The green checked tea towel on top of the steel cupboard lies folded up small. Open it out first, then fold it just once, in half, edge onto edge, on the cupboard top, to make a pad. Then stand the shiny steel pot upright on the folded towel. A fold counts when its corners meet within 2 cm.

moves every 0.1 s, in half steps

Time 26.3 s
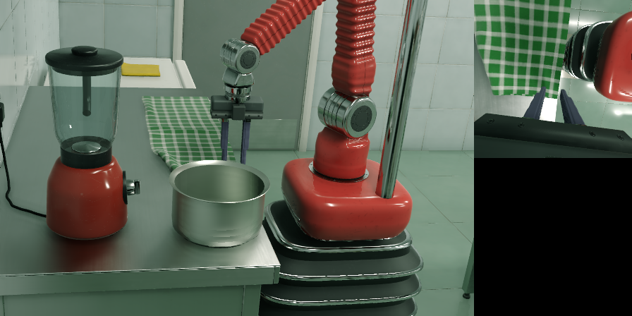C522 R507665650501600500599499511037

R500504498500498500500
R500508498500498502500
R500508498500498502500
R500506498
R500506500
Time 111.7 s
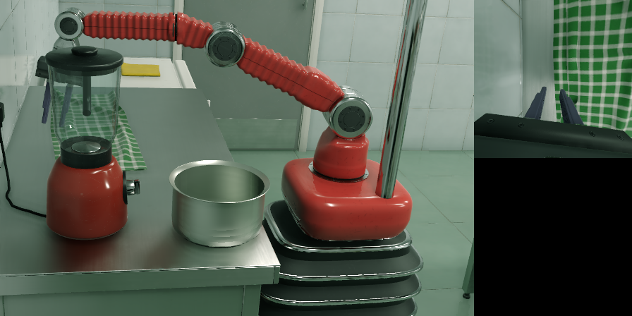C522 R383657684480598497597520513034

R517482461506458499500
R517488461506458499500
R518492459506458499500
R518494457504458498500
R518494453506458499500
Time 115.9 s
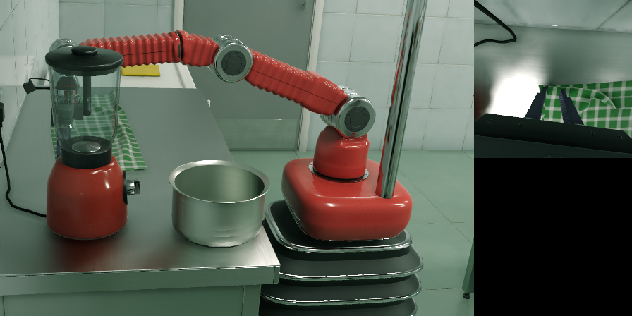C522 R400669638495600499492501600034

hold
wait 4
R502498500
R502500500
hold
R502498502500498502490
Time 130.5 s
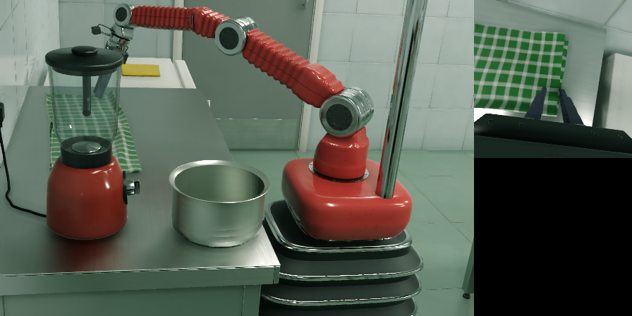C522 R394669788465593491472499596035

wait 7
R502500502
R502498502500500500493
R502498498
R503498494500500500490
R503498492
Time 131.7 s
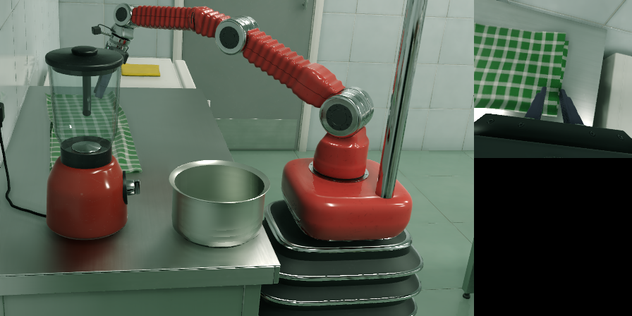C522 R394668787465593491473499596034

R503498492
R503498492500500500490
R503498490500500500490
R503500490500500500492
R503498488500500500492
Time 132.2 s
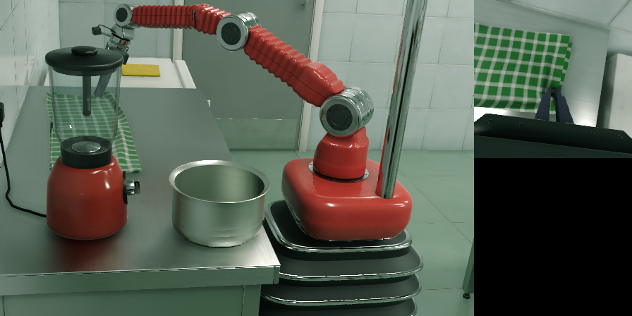C522 R395668785465593491472499596007

R505500492
R503498494500500500495
hold
hold
hold
R502488504
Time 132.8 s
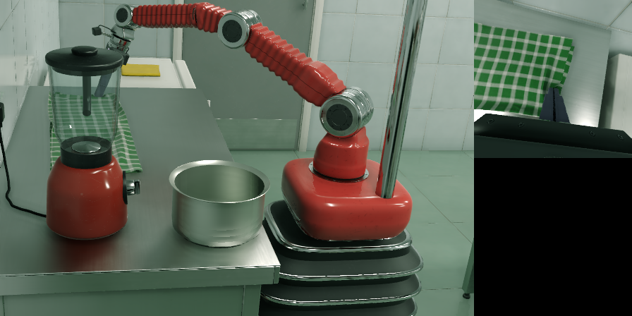C522 R395668784465593491472499596002

R503476506
R507470513
R509472515
R514480519
R514486519
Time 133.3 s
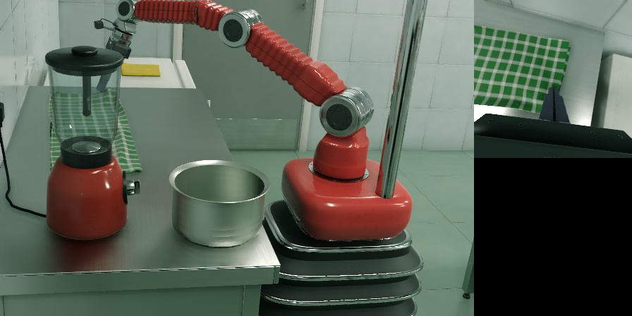C522 R396664786465593491472499596002

R511492513
hold
hold
hold
hold
R506506504
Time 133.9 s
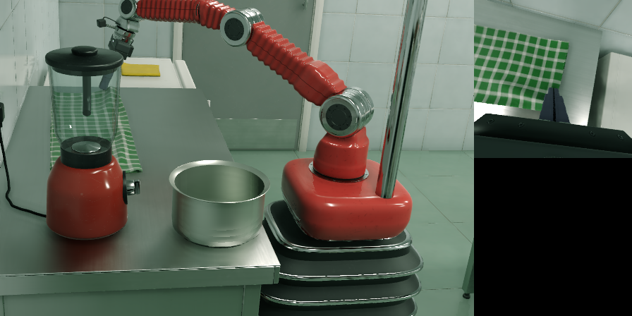C522 R398663788465593491472499596002

R509516509
R513522511
R511518509
R507510507
R504502502
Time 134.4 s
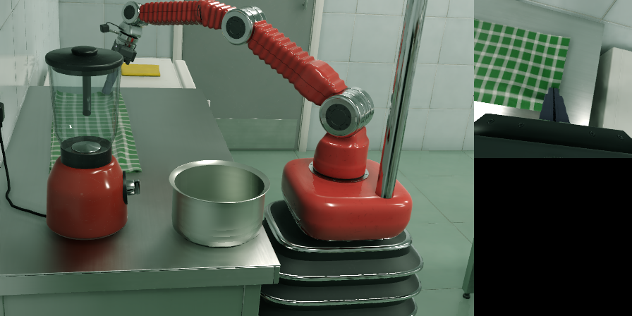C522 R400667790465593491472499596002

hold
hold
hold
R500498502500500500522
R500498504500500500540
R500498504500500500540
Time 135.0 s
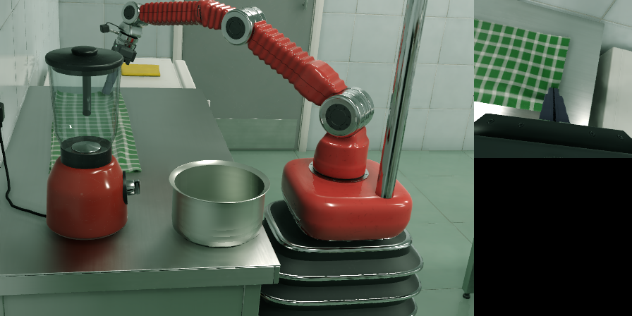C522 R400667791465593491472499596002

R500496504500500500540
R500496504500500500540
R500490504500500500534
R500466502
R502440498500500500532
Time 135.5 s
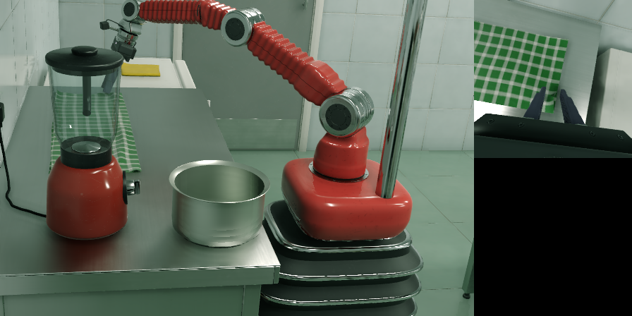C522 R400665791465593491472499596037

R514426481500502498500
R524430458498506498500
R536446433498508496500
R547468420498510496500
R554482408497512494500
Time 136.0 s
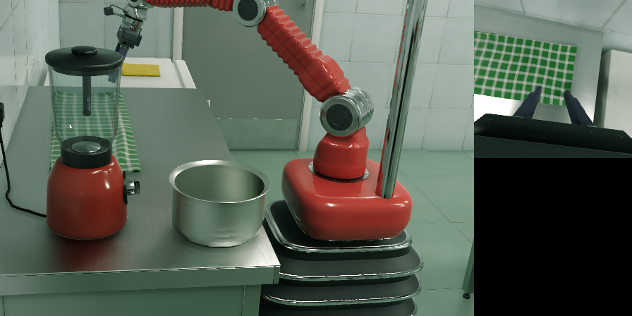C522 R408651778467594492478501598060

R559484403497514494500
R561486397497512494500
R561486395497512494500
R561488397497512494500
R559488397497514494500
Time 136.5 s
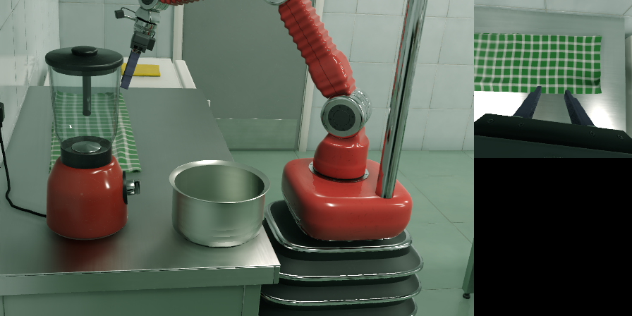C522 R421648755470595493489504599060

R561486397495514494500
R561486397495512494500
R561486399497512494500
R559486397497512494500
R559486397497512494500
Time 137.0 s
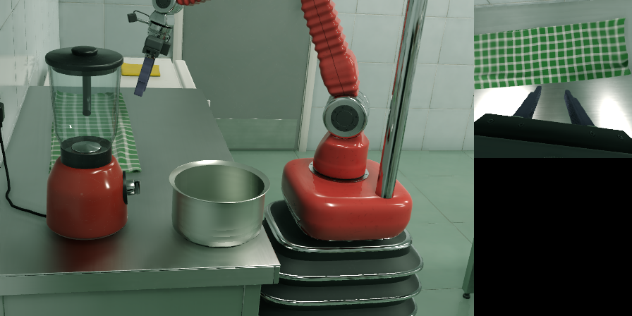C522 R438645726473596494502507600060

R559488397495512494500
R561488397495514494500
R561488397495514492500
R559486397497512494500
R559486397497512494500
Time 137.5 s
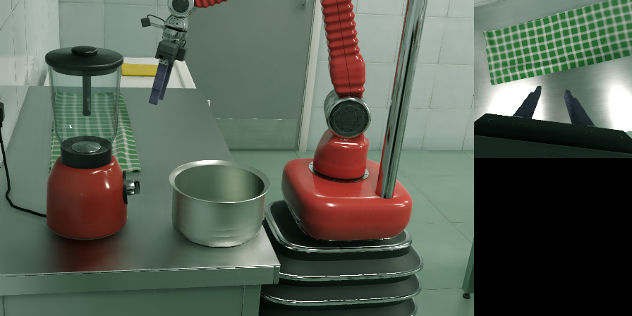C522 R452643700477597494514509599060

R561486397495512494500
R559486397495512494500
R559488397495512494500
R559486397497512494500
R559488397497512494500
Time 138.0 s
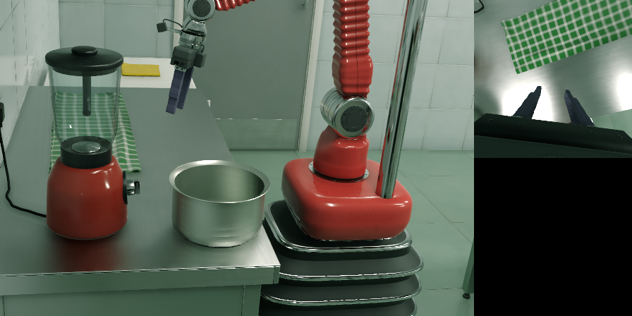C522 R466640677481598493524511596060

R559486397495512494500
R559488395495514494500
R559486397495514494500
R559486395495512494500
R559486397495512494500
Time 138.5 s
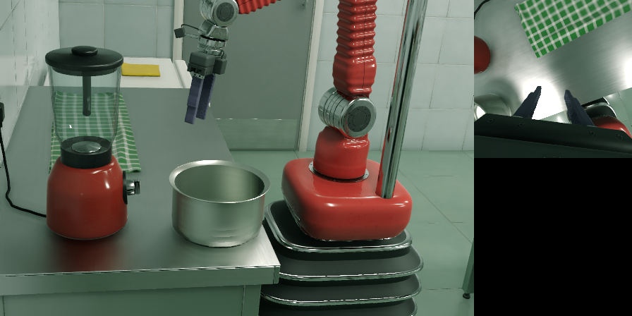C522 R482637649485599493537513592060

R559486395495512494500
R557488395495512494500
R559488395495512494500
R559488395497514494500
R559486395497514494500
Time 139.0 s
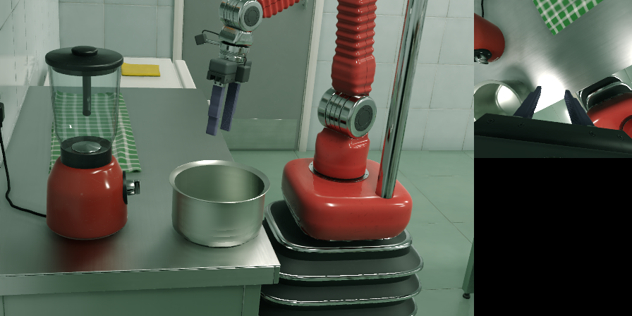C522 R497635623488599492548513587060

R557488395495512494500
R557486395495512494500
R557486397495512494500
R552488408496512496500
R541492425496508496500
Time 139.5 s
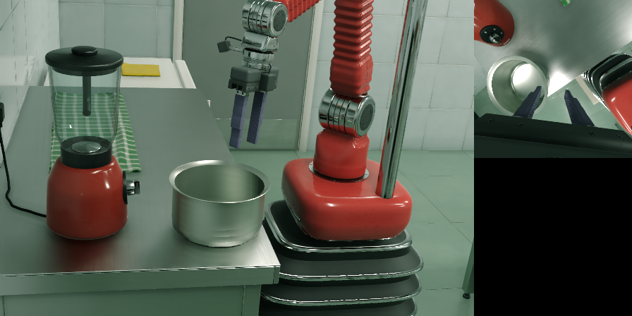C522 R511632598491599490558513581060

R524494454496506496500
R510496479
R504496496498500500500
hold
hold
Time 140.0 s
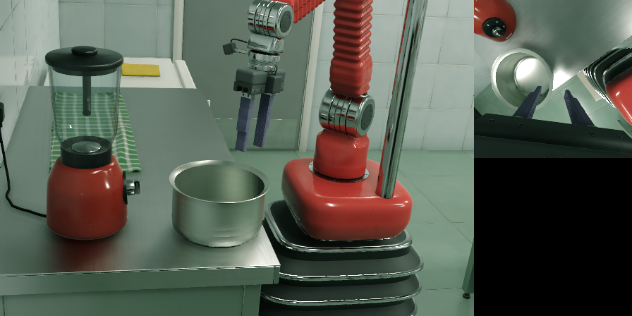C522 R514632594492599489559513580060

R501522494
R501546486
R500568482
R497570484
R497572488
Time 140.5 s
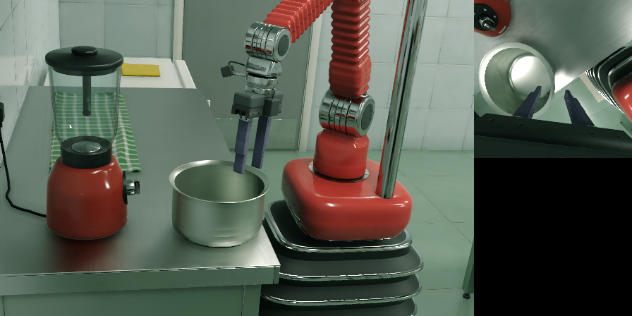C522 R513645591492599489559513580060

R497568490
R497560494
R496550496
R498528498
hold
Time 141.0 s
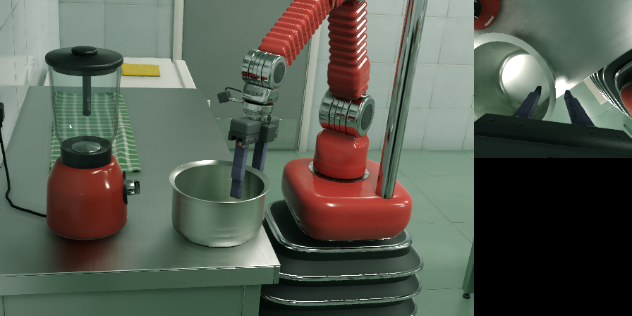C522 R513658589492599489559513580060

hold
R500498500500500500460
R500498500500500500460
R500498500500500500460
R500496500500500500460
R500498500500500500460
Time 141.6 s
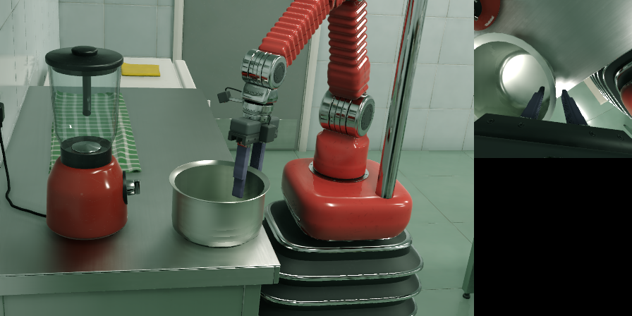C522 R512658589492599489559513580044

R500498500500500500460
hold
hold
hold
hold
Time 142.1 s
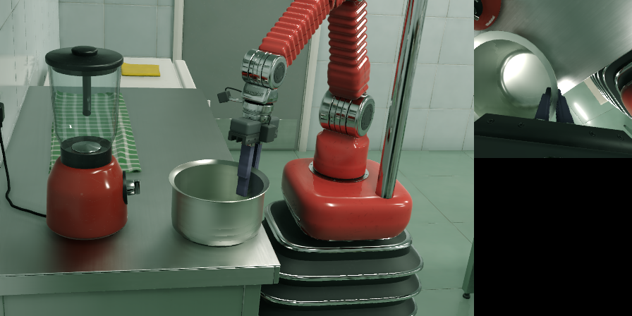C522 R512658589492599489558514580012

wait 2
R502496500
R500482500
R500468500
R498458498
R500458498
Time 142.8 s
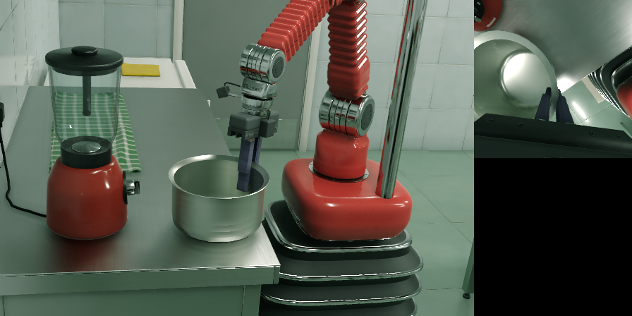C522 R513654589494599491559511580012

R498466498
R500480500
hold
R500494498496500504500
hold
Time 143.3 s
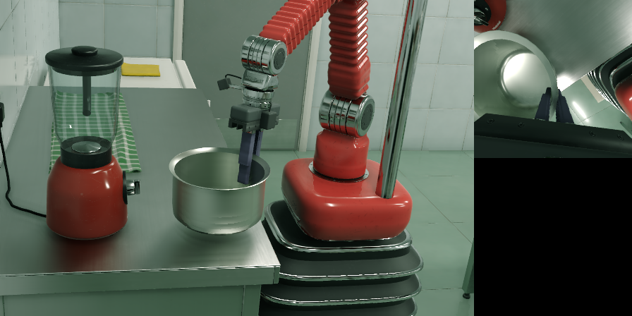C522 R513650589493599490559512580012

R500494500496500504500
R500494500496500504500
hold
hold
R490490527496506504500
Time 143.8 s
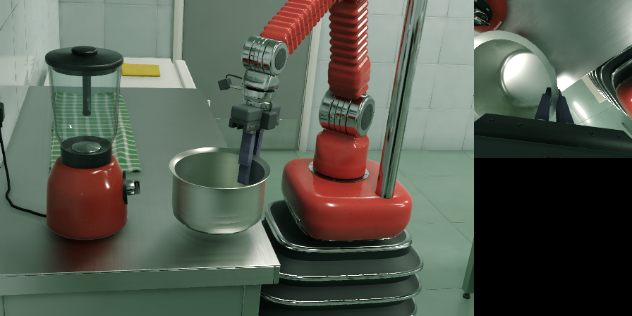C522 R513650589493599489559513580012

R479490558496512504500
R468488588496518504500
R463488599498520502500
R461488607498522502500
R461488607500522502500
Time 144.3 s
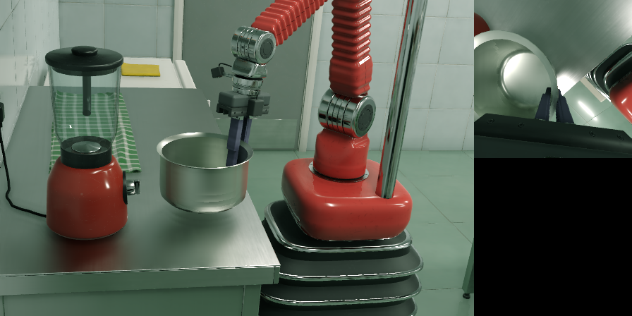C522 R505649610491599489570514570012

R461488607500520504500
R459488607500520504500
R453490604498522504500
R445492600500522504500
R436492595500522504500
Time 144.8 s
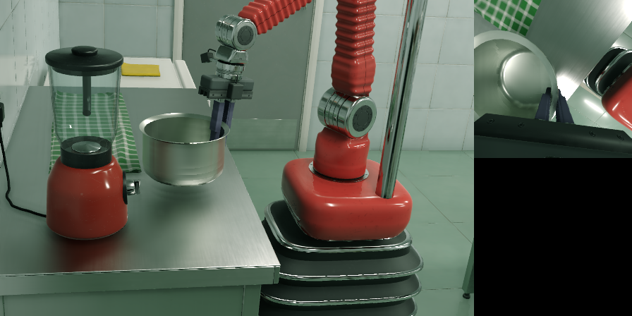C522 R494648636489599491582514556012

R430494592500522504500
R424494588500520504500
R422496586500520504500
R421494584500522504500
R420496586500522504500
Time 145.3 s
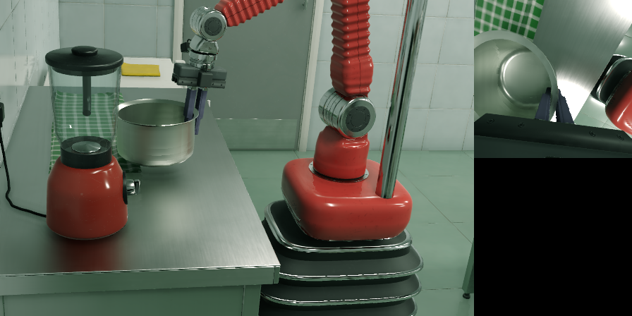C522 R476648658489599493591513539012

R421494584500522504500
R420496586500522504500
R420496586502522504500
R420496586502520504500
R419496583499520506500
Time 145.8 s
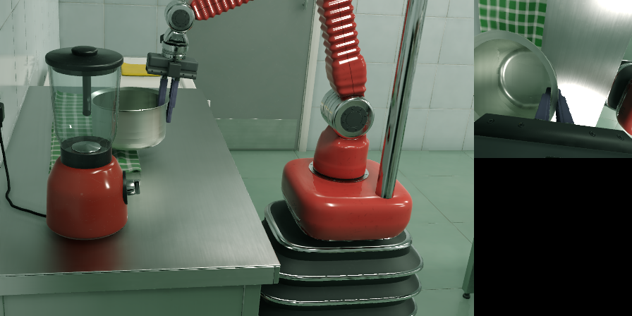C522 R457648679488599496597512521012

R419496583499520506500
R421494584500522504500
R421494584502522504500
R421498584501524506500
R425500580501522506500
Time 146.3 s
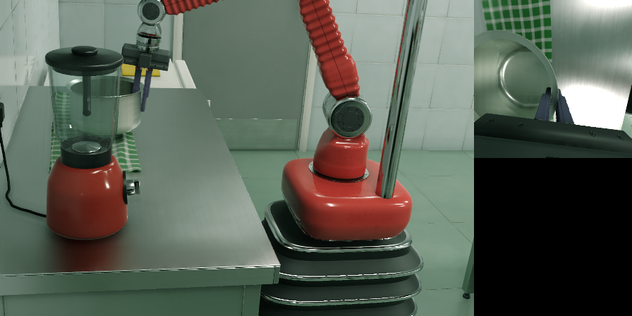C522 R437649700488599498599512502012

R438506569500518504500
R454514550502510504500
R476524526
R489528509
R498526502
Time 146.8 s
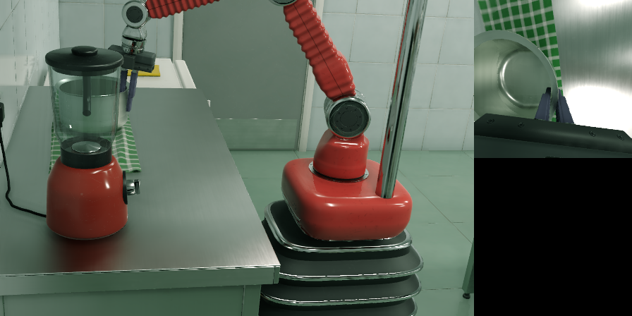C522 R428654710488599500599512494012

R500520500500500504500
R500508500
hold
hold
R500494500498500504500
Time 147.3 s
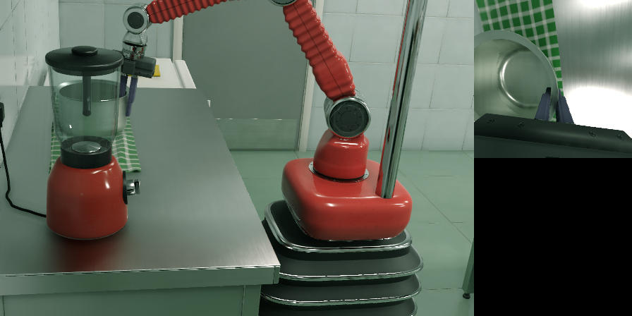C522 R427657711486599500599514494012

hold
R500494500498500502500
hold
hold
R502494500498500502500
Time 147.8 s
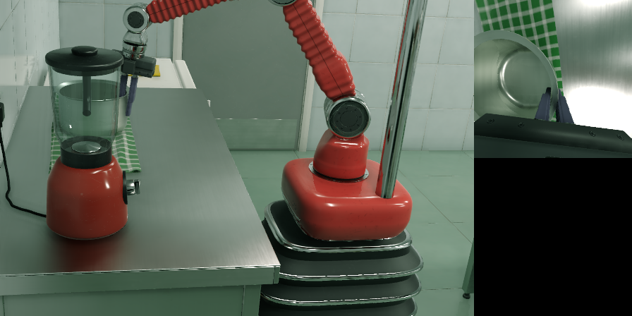C522 R427657711486599500599514494012

hold
hold
hold
R500498500500500500538
hold
